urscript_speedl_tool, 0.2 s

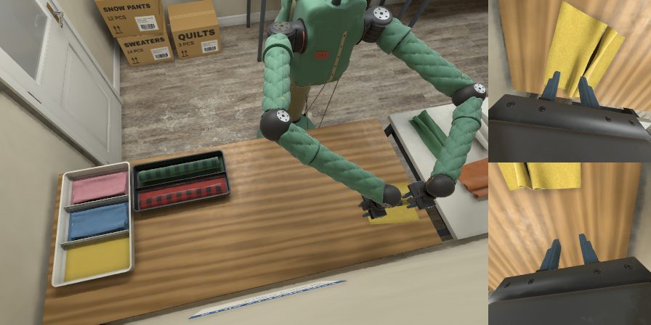R 544 1116 293, -1 100 0, 20 0 -98, 36. L 756 1117 334, 0 100 0, -19 0 98, 36. Base. Camera 1272, 1 90 43, 100 -1 0

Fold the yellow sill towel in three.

speedl(in_tool([0.203, 0.023, 0.085, -0.01, 0.02, 0.25]), a=5) # right
rq_move(172) # right
speedl(in_tool([-0.205, -0.062, 0.088, 0.02, 0.00, 0.26]), a=5) # left
rq_move(171) # left
set_base([0.000, 0.000, 0.00])
